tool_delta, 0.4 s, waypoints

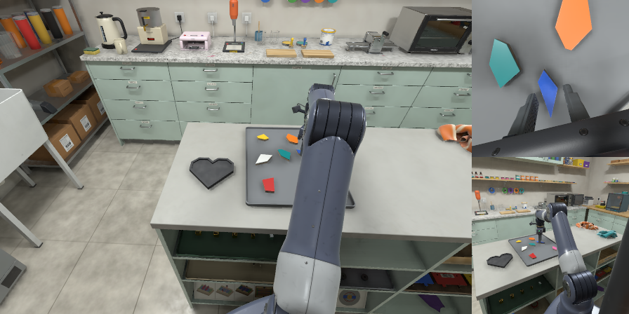R 267 557 660, 0 100 0, 62 0 78, 40. Base. Head -20 42. Camera 591, 0 67 74, 100 0 0

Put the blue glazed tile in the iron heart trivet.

R499500510 B500500500 E499500
